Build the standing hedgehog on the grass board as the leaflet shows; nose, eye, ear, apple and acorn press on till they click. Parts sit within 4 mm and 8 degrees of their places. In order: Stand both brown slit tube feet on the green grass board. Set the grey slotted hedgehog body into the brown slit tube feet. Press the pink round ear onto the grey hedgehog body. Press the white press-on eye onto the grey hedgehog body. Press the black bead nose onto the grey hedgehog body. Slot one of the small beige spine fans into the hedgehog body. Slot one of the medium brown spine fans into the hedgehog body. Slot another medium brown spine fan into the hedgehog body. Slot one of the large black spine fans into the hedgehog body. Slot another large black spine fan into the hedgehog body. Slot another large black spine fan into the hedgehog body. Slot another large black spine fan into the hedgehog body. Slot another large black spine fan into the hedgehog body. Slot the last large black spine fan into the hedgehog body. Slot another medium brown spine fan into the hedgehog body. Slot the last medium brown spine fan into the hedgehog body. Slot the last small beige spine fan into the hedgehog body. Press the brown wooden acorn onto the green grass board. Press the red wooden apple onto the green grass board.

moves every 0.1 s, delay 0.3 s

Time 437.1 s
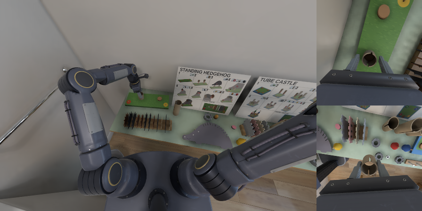C555 R670619294500600500600500508044e595545276 L465653388517599502513500401058e427564320 E500554

R445488528500486500500 L498481488496476502500
R444488529500486501500 L497484490497480502500
R444491529500487501500 L497490493498487502500
R443493530500486501500 L499492495499491501500
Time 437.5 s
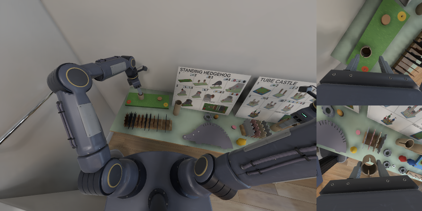C555 R647614306501600500596499528044e582535265 L464641384513599502543496410058e429556314 E500554

R446495528500486501500 L498492495499490501500
R450496526500488501500 L498488494498487501500
R463498519500491500500 L497484491498482502500
R474499514500494500500 L496483490498480502500
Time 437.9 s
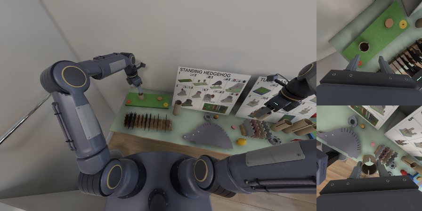C555 R622610319501600500588500548044e579533257 L464636381510599502563495422058e431552311 E500554

R481499509500495501500 L498486491499484502500
R479499510500495501500 L498490494499489501500
R471499515501493500500 L499492496499492501500
R460499521501490500500 L498491495499489501500
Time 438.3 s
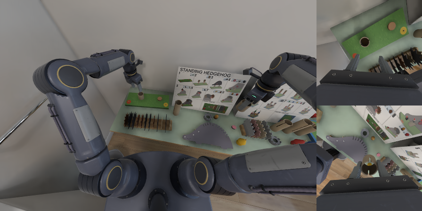C555 R605609329501600500580500560044e578533257 L463630378508600501580495441058e433548306 E500554

R452500526500487500500 L497486491499482502500
R450500527500487500500 L496481489499477502500
R452499526500488501500 L496478488499474503500
R462498520500491501500 L496481489498477503500
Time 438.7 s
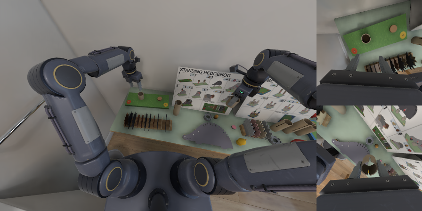C555 R593609336500600500572500569044e578533260 L462626376505600501589496455058e434546304 E500554

R473499514501493500500 L498485491499482502500
R481500508501495500500 L498491494500489501500
R480500508500495501500 L499495496500495501500
R472503513500493501500
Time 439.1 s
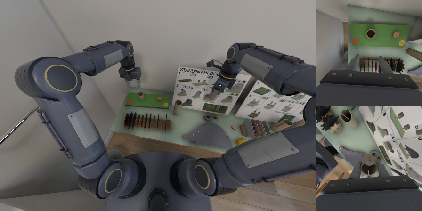C555 R573609347500600499559500581044e576534270 L461617371501600500599499490058e436541298 E500554

R459509521500490500500 L500500500
R450514525501487500500
R448520526501486500500
R449526527500486500500
